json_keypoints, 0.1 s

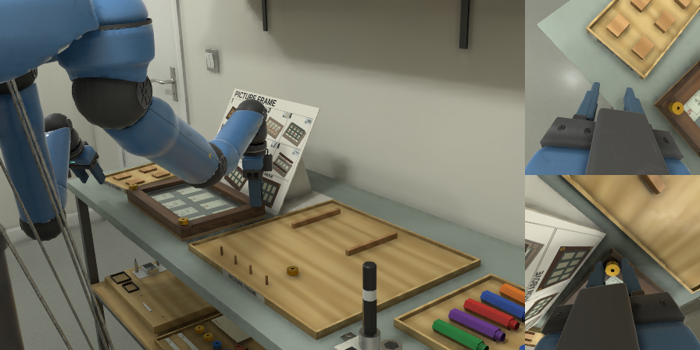R 611 100 904, 0 0 -100, -74 -68 0, 33. L 393 576 915, 49 29 -82, 51 -86 0, 46. Base. Camera -361 -1065 1470, 62 72 -31, 75 -66 -5
{"right": {"points": [610.3, 100.3, 1024.3, 630.1, 118.2, 904.4, 591.5, 82.6, 904.2]}, "left": {"points": [334.5, 541.0, 1014.2, 410.0, 547.3, 915.4, 376.4, 604.3, 915.5]}, "base": [0.0, 0.0, 0.000]}

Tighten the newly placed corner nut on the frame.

{"right": {"points": [610.3, 100.8, 1024.5, 620.1, 124.4, 904.4, 600.0, 76.0, 904.6]}, "left": {"points": [334.6, 540.9, 1014.3, 410.0, 547.2, 915.4, 376.4, 604.3, 915.6]}, "base": [0.0, 0.1, 0.000]}
